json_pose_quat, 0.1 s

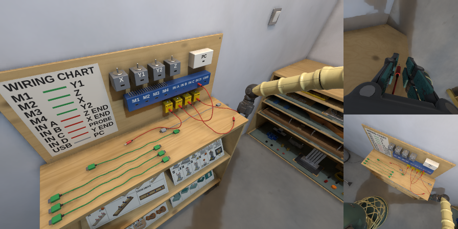R 661 -694 683, -6 25 -97, -98 -21 1, 22. Camera 278 96 1387, 64 -42 -64, -55 -84 1
{"arm": {"position": [0.661, -0.694, 0.683], "rotation": [0.077, -0.771, 0.623, 0.104], "gripper": 0.022}}

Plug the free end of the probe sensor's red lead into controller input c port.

{"arm": {"position": [0.661, -0.693, 0.685]}}
